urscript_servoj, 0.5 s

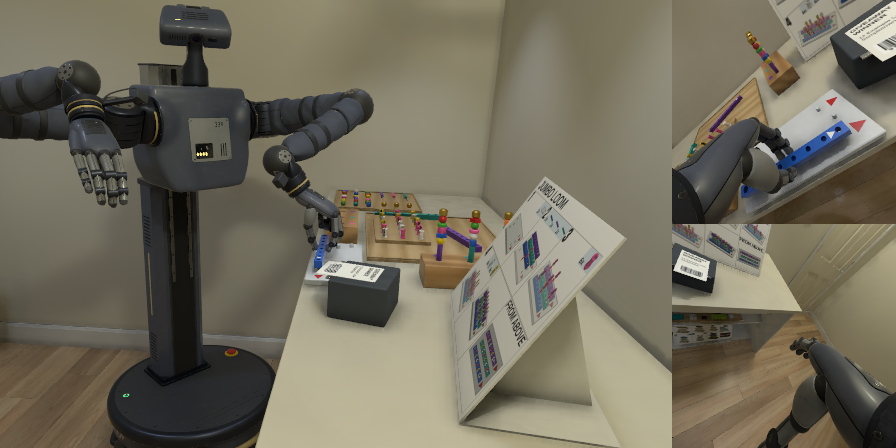R joints 67 97 -48 130 78 -77 46, 415 -400 207, 0 0 -100, 98 -18 0, 96, tips 15 -30 113, 21 123 113, 4 124 114, -13 124 110, -29 118 91. L joints 101 12 -114 105 68 -94 135, 506 51 48, 1 2 -100, -75 -66 -2, 16, tips 15 -31 125, 24 -61 125, 6 -61 126, -10 -41 60, -21 -40 54. Torso joints 605. Base. Camera 1311 -761 410, -66 70 -26, 72 69 4
servoj([1.1729, 1.6887, -0.8396, 2.2621, 1.3643, -1.3393, 0.7979]) # right
rq_move(0) # right
set_thumb([0.015, -0.030, 0.113]) # right
set_index([0.021, 0.123, 0.113]) # right
set_middle([0.004, 0.124, 0.114]) # right
set_ring([-0.013, 0.124, 0.110]) # right
set_little([-0.029, 0.118, 0.091]) # right
servoj([1.7691, 0.2080, -1.9868, 1.8297, 1.1857, -1.6329, 2.3638]) # left
rq_move(213) # left
set_thumb([0.015, -0.031, 0.125]) # left
set_index([0.024, -0.061, 0.125]) # left
set_middle([0.006, -0.061, 0.126]) # left
set_ring([-0.010, -0.041, 0.060]) # left
set_little([-0.021, -0.040, 0.054]) # left
set_torso([0.605])
set_base([0.000, 0.000, 0.0000])

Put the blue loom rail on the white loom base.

set_thumb([0.015, -0.030, 0.112]) # right
set_middle([0.004, 0.123, 0.114]) # right
set_ring([-0.013, 0.124, 0.111]) # right
set_little([-0.029, 0.120, 0.090]) # right
servoj([1.7597, 0.2133, -1.9955, 1.8360, 1.1686, -1.6243, 2.3655]) # left
rq_move(223) # left
set_thumb([0.015, -0.033, 0.124]) # left
set_index([0.024, -0.060, 0.125]) # left
set_middle([0.006, -0.059, 0.125]) # left
set_ring([-0.010, -0.041, 0.063]) # left
set_little([-0.021, -0.040, 0.057]) # left
set_base([0.000, 0.000, 0.0004])
